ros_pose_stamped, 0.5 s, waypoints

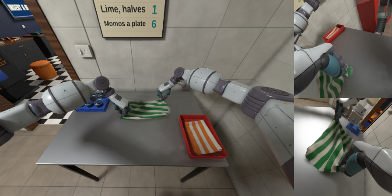R 791 -138 916, 1 -1 -100, -4 100 -1, 0, tips 22 45 153, 30 63 155, 6 64 154. L 601 167 944, 0 0 -100, 26 96 0, 0, tips 21 -45 154, 30 -62 155, 5 -61 154. Base. Head 0 43. Camera 169 0 1501, 73 0 -68, 0 -100 0
right_pose: {position: {x: 0.7910, y: -0.1384, z: 0.9161}, orientation: {x: -0.021, y: 1.000, z: -0.003, w: 0.003}}
right_gripper: {position: 0.0000}
right_thumb: {thumb_x: 0.0219, thumb_y: 0.0451, thumb_z: 0.1535}
right_index: {index_x: 0.0302, index_y: 0.0634, index_z: 0.1551}
right_middle: {middle_x: 0.0058, middle_y: 0.0643, middle_z: 0.1539}
left_pose: {position: {x: 0.6014, y: 0.1671, z: 0.9440}, orientation: {x: 0.134, y: 0.991, z: 0.001, w: 0.001}}
left_gripper: {position: 0.0000}
left_thumb: {thumb_x: 0.0208, thumb_y: -0.0450, thumb_z: 0.1538}
left_index: {index_x: 0.0305, index_y: -0.0624, index_z: 0.1549}
left_middle: {middle_x: 0.0053, middle_y: -0.0606, middle_z: 0.1541}
base: {forward: 0.0000, left: 0.0000, turn_left: 0.000}
head: {pan: 0.000, tilt: 0.750}

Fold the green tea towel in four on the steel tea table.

right_pose: {position: {x: 0.7210, y: -0.1371, z: 1.0078}, orientation: {x: 0.006, y: 1.000, z: -0.001, w: 0.002}}
right_thumb: {thumb_x: 0.0259, thumb_y: 0.0791, thumb_z: 0.1385}
right_index: {index_x: 0.0282, index_y: 0.0393, index_z: 0.1441}
right_middle: {middle_x: 0.0067, middle_y: 0.0543, middle_z: 0.1483}
left_pose: {position: {x: 0.5597, y: 0.1782, z: 1.0242}, orientation: {x: 0.148, y: 0.989, z: 0.001, w: 0.000}}
left_thumb: {thumb_x: 0.0250, thumb_y: -0.0800, thumb_z: 0.1387}
left_index: {index_x: 0.0281, index_y: -0.0390, index_z: 0.1439}
left_middle: {middle_x: 0.0067, middle_y: -0.0508, middle_z: 0.1488}
base: {forward: -0.0002, left: 0.0001, turn_left: 0.000}
